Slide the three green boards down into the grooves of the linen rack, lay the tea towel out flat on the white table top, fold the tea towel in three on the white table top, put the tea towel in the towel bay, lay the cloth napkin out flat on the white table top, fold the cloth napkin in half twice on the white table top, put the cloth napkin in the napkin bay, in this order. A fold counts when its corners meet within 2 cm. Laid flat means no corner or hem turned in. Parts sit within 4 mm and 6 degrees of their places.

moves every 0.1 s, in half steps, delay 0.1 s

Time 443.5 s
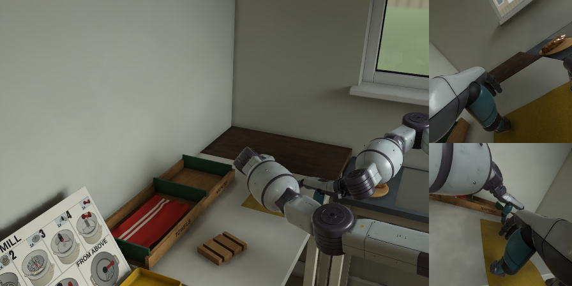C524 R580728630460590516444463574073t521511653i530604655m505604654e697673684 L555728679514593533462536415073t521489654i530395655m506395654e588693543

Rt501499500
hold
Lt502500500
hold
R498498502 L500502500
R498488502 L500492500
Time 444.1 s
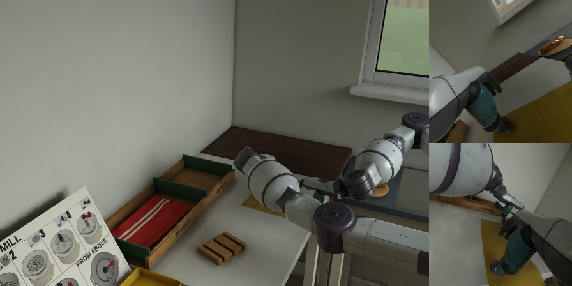C524 R580728630460591516444463574073t522511653i530604655m505604654e697673684 L555728679515593533461536415073t522489653i530395655m506395654e588693544

R498476502t500499500 L498480500
R500464500502496502500t499500500 L498466500500496500500
R506464502502492504500 L498460496500490498500t499500500e482478475
R512470505501486508500t500501500 L497462490500482498500
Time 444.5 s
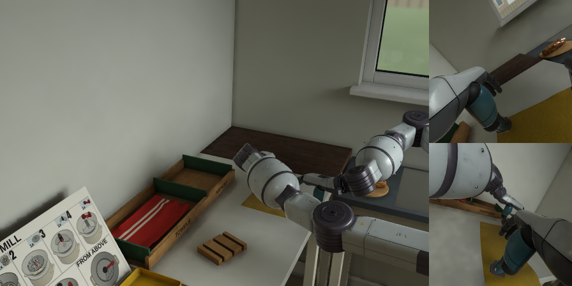C524 R580723630459590516444462573073t521511653i530604655m505604654e698671684 L555724680514593533463536414073t523489653i530395655m506395654e588692544

R519480509501484510500 L491472481500476496500
R525484514503482510500 L488476473502474496500t499500500
R531488516503482510500 L484480467502472496500
R533490518503482510500 L484482463502472496500
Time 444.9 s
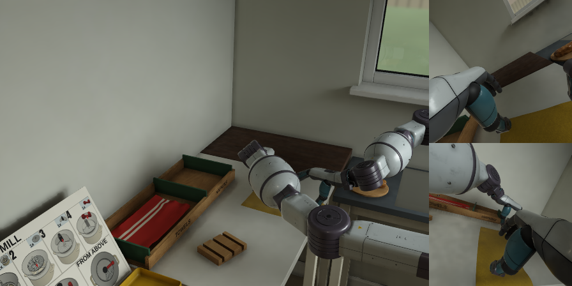C524 R585718633451586512438456565073t521511653i530604655m505604654e712671688 L553718675510593535481537409073t522489653i530395655m506395654e579687528

R535492516503480510500 L487486461502472496500e469470426
R535496516501480510500e589522514 L486490463502474496500
R535498516501482510500 L488488463502474494500
R535504518501484510500 L492496463502474494500
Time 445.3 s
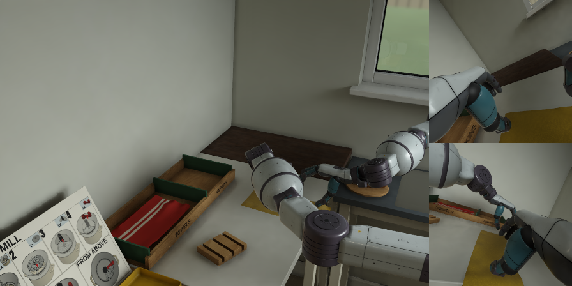C524 R590717635445583507433451556073t521511653i530604655m505604654e725673690 L550715668506592538497538408073t522489653i530395655m506395654e575683517

R531500518503482512500 L495488462504472494500e484440435
R535504516503482514500 L501492456504472494500
R537502517501482514500 L505492452506474494500
R537502519501484514500 L507494452504474494500
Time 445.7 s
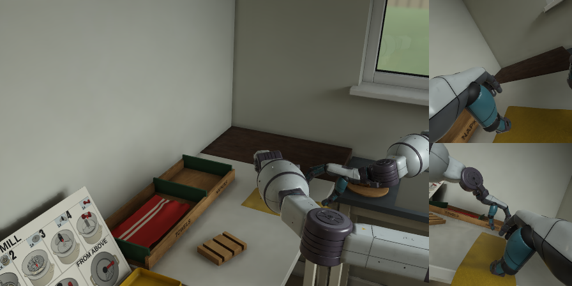C524 R597717639437578502432444547073t522511653i530604655m505604654e741678692 L549714660502591542517541410073t521489653i530395655m506395654e571672503

R535504518501484512500 L509496451505474492500e500444444
R535504514503484512500 L515496451505474492500e494486441
R537506511503484514500e577512487 L519500449505474492500
R540514505503486514500 L521502453504472494500
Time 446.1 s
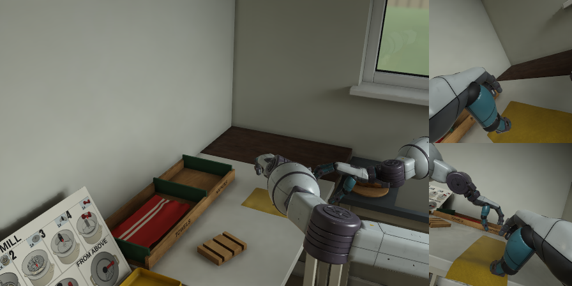C524 R604717642431572497432437538073t522511653i530604655m505604654e758681690 L552713650498589545534543417073t521489653i530395655m506395654e571662491

R540520503503488512500 L525492458506472494500
R538542501503490510500e545512487 L531502460506474496500
R528552500503494508500 L537502460510476499500
R516556497e504504498 L545504459512476501500
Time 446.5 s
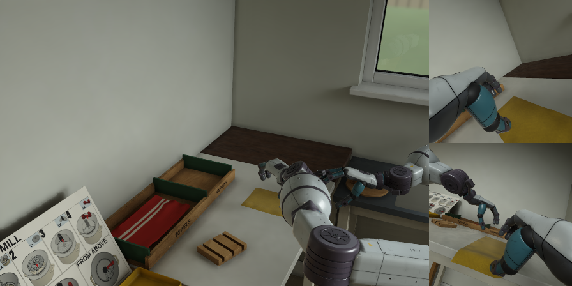C524 R612722642425566493435430531073t522511653i530604655m505604654e770684687 L557712641492587548550546427073t521489653i530395655m506395654e569671481

R506554496 L553510451514478501500
R500542498 L562506448516478503500e498558466
R500534498e486498505 L566510448516478503500
R502526500 L569508451516480503500
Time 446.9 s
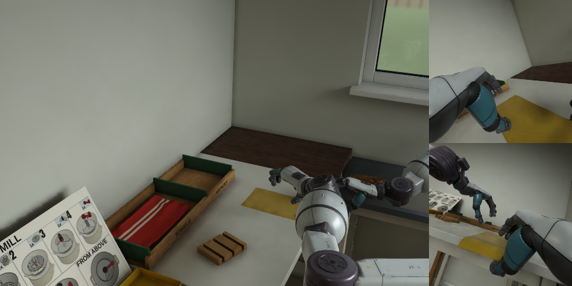C524 R613733641425566493436430530073t522511653i530604655m505604654e769686688 L570713630481580557561555443073t521489653i530395655m506395654e568686472

R500512500 L567510454516480503500e503548490
R500510500500500500500 L567514454516480503500
L571518461514480505500e503546514
L574522467509484509500
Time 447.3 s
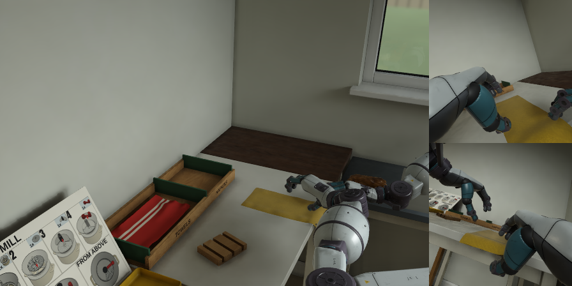C524 R613735641424565493436429530073t522511653i530604655m505604654e768685688 L581714622472573562566561457073t521489653i530395655m506395654e569693470

L576530477505488512500e505542542
L575542485505488512500
L565554492505490510500e508554553
L548568497503492508500
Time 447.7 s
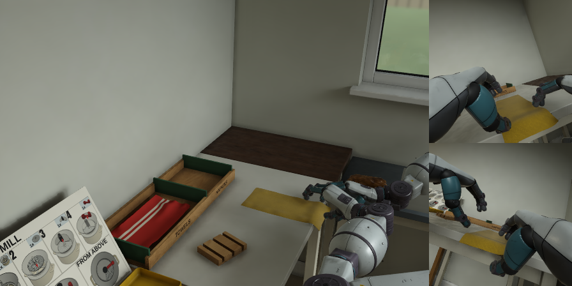C524 R613735641425565493436429530073t522511653i530604655m505604654e768685688 L597721617461566564565569468073t521489653i530395655m506395654e571706479

L528568502e512546529
L516562503
L506546502e508524507
L502536500
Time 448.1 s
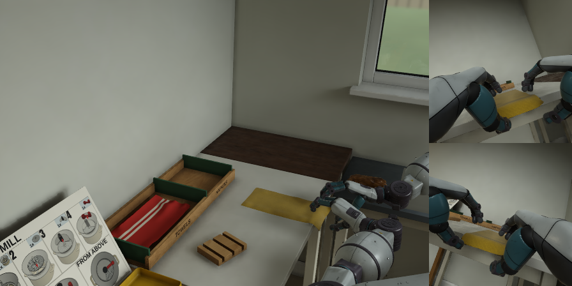C524 R613735641424565493436429530073t522511653i530604655m505604654e768685688 L601732617458565563564571470073t521489653i530395655m506395654e572713482

L500520500
hold
hold
L500502500
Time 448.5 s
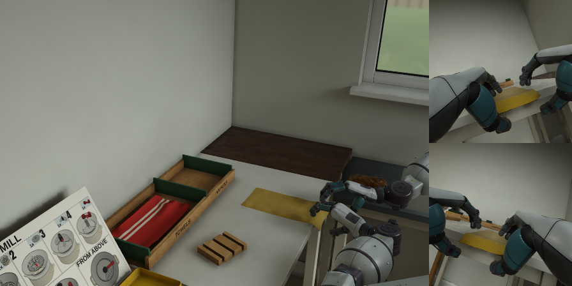C524 R613735641424565493436429530073t522511653i530604655m505604654e768685688 L601735617458565563564571470073t521489653i530395655m506395654e573716482

hold
R500500500
hold
R498502502t500497500i500504500m500504500 L498502502t500504500i500496500m500496500
R494508504t500493500i500507500m500507500 L494506504t500507500i500493500m500493500
R485514507t500490500i500510500m500510500 L487512507t500510500i500490500m500490500e500498500
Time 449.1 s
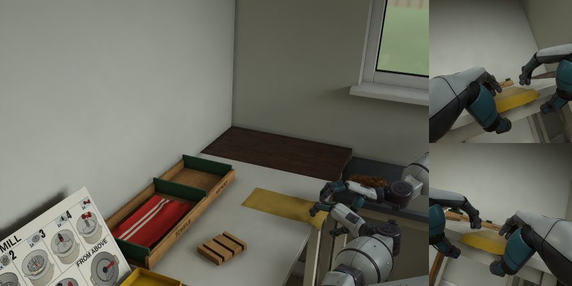C524 R613735642424565493436429530076t521510653i530607655m505606654e768685688 L601736618458565563564571469078t521491653i530393655m506393654e573716482

R475516510t500492500m500508500 L477514510
R469514514 L469514514
R465510516 L465510516e500496494
R465506516 L465506516
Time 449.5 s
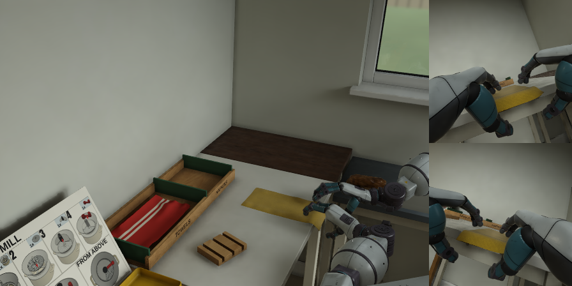C524 R608738644425565493436429530094t521501653i530615655m505616654e763685689 L596738620458565563564571469094t521499653i530385655m506385654e573716481

R465502516 L465502516
R469500514 L469502514e498492498
R473498512 L475500512
R483496509 L485496509
